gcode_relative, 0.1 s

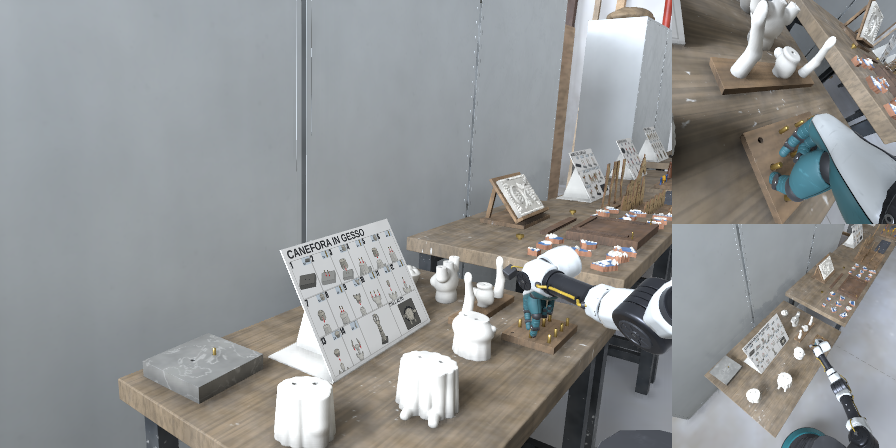R 481 -727 41, 0 0 -100, 57 -82 0, 12, tips 15 28 125, 15 67 125, 7 43 74, -10 40 66, -21 40 59. Base. Camera 70 548 585, 61 -76 -22, -77 -63 1

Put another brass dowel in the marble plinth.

G4 P0
